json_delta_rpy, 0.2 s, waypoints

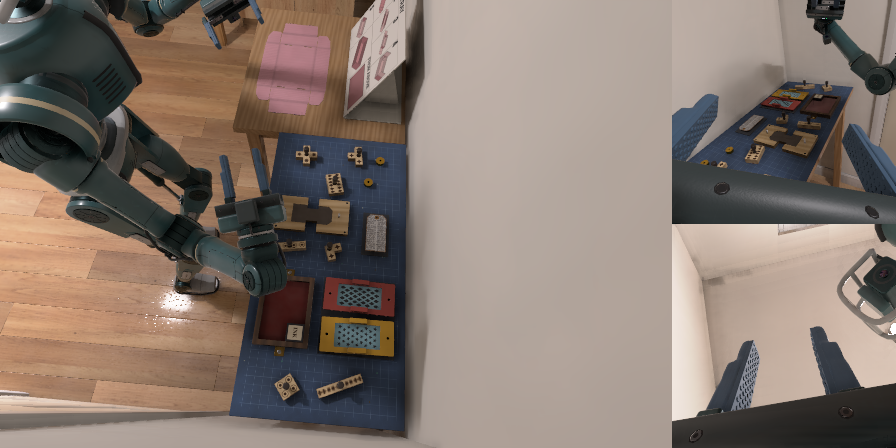R 402 -291 432, -15 90 40, -98 -10 -15, 46. L 374 155 332, 34 -94 -7, -89 -29 -34, 110. Base. Camera 503 -697 1016, 8 42 -90, 99 -9 5

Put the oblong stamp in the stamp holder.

{"right": {"position": {"x": -0.4, "y": 5.7, "z": -8.4}, "rotation": {"roll": -6.8, "pitch": -6.7, "yaw": -0.6}}, "left": {"position": {"x": 0.0, "y": 0.0, "z": -0.4}}, "base": {"forward": 0.0, "left": -0.1, "turn_left": 0.0}}
